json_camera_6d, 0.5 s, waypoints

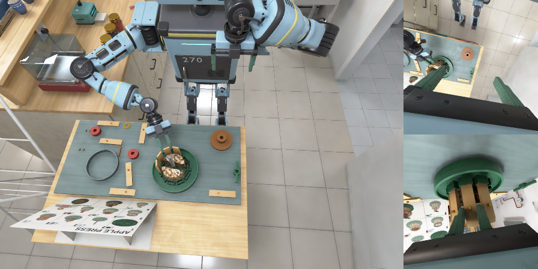R -160 63 1026, 35 93 15, 92 -37 15, 27. L 102 -228 754, 4 46 89, 100 5 -7, 110. Base. Camera 1051, -4 -45 -89
{"right": {"position": [-0.160, 0.063, 1.026], "rotation": [-0.196, -0.088, 0.977, 0.918, -0.367, 0.151], "gripper": 0.027}, "left": {"position": [0.102, -0.228, 0.754], "rotation": [0.077, -0.888, 0.453, 0.996, 0.051, -0.069], "gripper": 0.110}, "base": [0.000, 0.000, 0.000]}

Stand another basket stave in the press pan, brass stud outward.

{"right": {"position": [-0.160, 0.064, 1.027], "rotation": [-0.196, -0.088, 0.977, 0.918, -0.367, 0.151], "gripper": 0.042}, "left": {"position": [0.102, -0.227, 0.754], "rotation": [0.077, -0.889, 0.452, 0.996, 0.051, -0.069], "gripper": 0.110}, "base": [0.000, 0.000, 0.000]}
